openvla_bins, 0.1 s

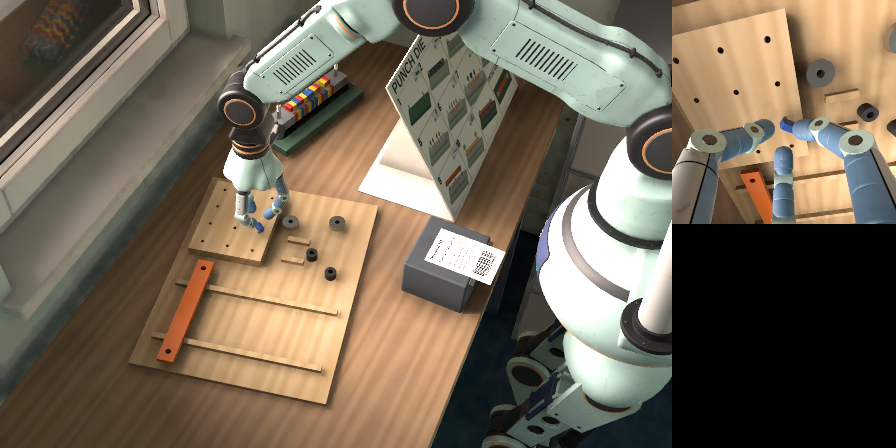R -136 -19 1441, -1 68 73, 58 60 -55, 20, tips 0 -18 147, 15 9 146, -16 9 147. Base. Camera 1149, 1 -66 -75

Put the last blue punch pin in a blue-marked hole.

128 128 128 129 127 127 36 128 128 128 128 128 128 128 128 128 128 128 128
